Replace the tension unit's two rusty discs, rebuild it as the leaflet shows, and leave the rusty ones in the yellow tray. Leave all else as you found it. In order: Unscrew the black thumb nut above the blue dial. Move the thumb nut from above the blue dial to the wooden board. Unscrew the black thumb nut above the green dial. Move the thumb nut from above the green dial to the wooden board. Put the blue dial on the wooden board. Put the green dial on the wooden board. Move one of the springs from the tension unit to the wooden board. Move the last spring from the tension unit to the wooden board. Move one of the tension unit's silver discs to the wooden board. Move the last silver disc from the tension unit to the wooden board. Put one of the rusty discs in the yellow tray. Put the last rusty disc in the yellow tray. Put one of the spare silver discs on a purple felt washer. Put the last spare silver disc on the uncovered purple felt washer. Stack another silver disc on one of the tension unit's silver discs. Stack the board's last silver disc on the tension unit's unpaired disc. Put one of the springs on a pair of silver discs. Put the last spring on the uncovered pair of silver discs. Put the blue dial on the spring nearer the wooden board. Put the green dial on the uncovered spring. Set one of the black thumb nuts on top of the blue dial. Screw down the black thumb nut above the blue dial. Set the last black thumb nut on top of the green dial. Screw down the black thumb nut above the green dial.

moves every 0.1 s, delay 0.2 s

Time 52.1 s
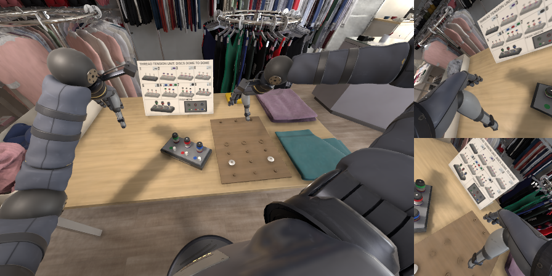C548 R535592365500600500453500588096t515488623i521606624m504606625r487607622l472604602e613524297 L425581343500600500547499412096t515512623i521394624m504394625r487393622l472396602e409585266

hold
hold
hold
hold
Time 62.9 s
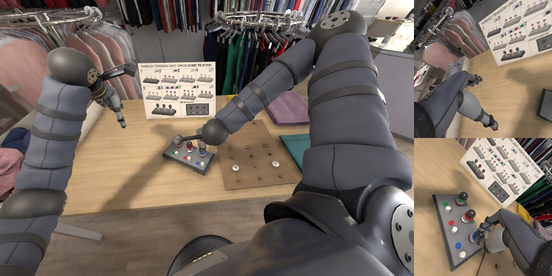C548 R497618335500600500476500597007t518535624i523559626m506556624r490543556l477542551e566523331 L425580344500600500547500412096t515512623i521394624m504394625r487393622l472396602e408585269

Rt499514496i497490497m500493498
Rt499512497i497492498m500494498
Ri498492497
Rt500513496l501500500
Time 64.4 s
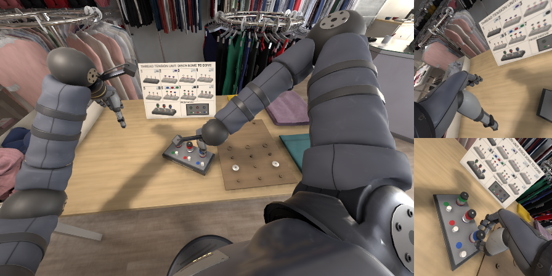C548 R497618335500600500476500597026t516526624i524569626m505567625r490542559l478540553e565523331 L425580344500600500547500412096t515512623i521394624m504394625r487393622l472396602e408585269

Ri500498500m500497500l500499503
Rt500501500r500500502l500500502
hold
Rm500499500
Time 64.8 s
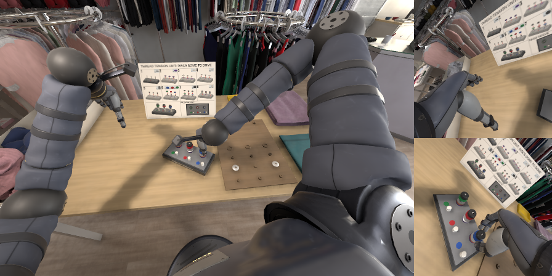C548 R497618335500600500476500597029t515525625i524568626m506569625r490540565l479539559e565523331 L425580344500600500547500412096t515512623i521394624m504394625r487393622l472396602e408585269

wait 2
R500499500t500503500i500498500m500499500
R500499501t500507498i500496499m500497499r500500499l500500499
Rt500502500i500498500m500499500r500500501l500500501
Rt500505499i500497499m500497499r500500499l500500499
Rt501508498i499496499m500496499r500500497l501500497
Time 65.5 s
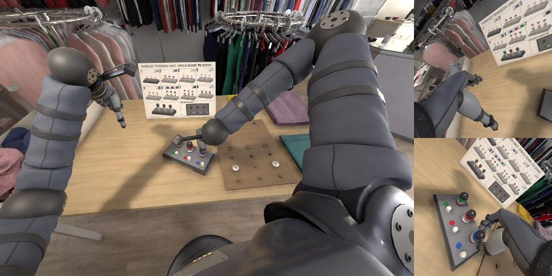C548 R497618335500600500476500597023t515529624i524566625m506567625r490540565l479539559e566523331 L425580344500600500547500412096t515512623i521394624m504394625r487393622l472396602e408585269

Rt500505499i500498500m500498500l501500497
Rr500500497l501500497
Rr500500497
Rt500502500l500501498
R500499500r500501499
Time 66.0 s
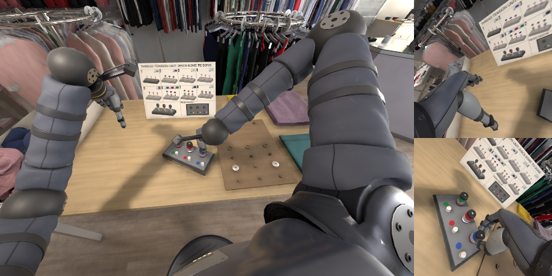C548 R497618335500600500476500597020t515530624i524565625m506565625r490540562l479539556e566523331 L425580344500600500547500412096t515512623i521394624m504394625r487393622l472396602e408585269

R499498500i499499500
Rt500502500m500501500r500501501l500500501
R500498500t500501500i500500499l500500502
R500497499r500500502
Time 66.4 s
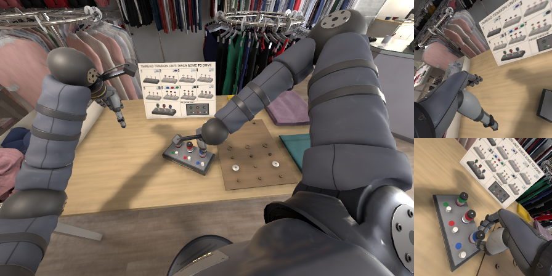C548 R497618335500600500476500597021t515529624i524565626m506565625r490541560l479540554e566522331 L425580344500600500547500412096t515512623i521394624m504394625r487393622l472396602e408585269

Rt500501499i500501500l500500502
R501498499t500502499i500499500m500499500r500499502
hold
R500499500m500498500
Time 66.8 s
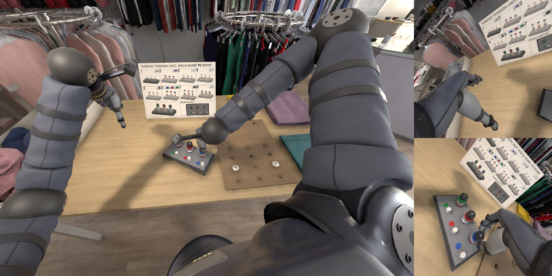C548 R497617335500600500476500597022t515529625i524565625m506566625r490541562l479540556e566522330 L425580344500600500547500412096t515512623i521394624m504394625r487393622l472396602e408585269

Rt500502500
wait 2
Rt500501500
Ri500499500m500499500
Rt500499500i500501500m500501500
Rt500498500i500503500m500502500
Rt500497500i500503500m500503500
Ri500501500
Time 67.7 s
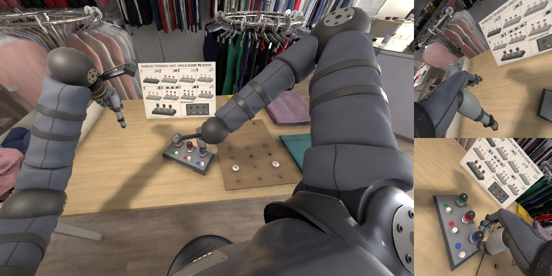C548 R497617335500600500476500597022t515529624i524566625m506566626r490540564l479540557e566522330 L425580344500600500547500412096t515512623i521394624m504394625r487393622l472396602e408585269

Rt500498500r500500501l500500501
Ri500501500r500500502
Ri500501500l500499502
R500501500
R500502500r500500501
R501503500
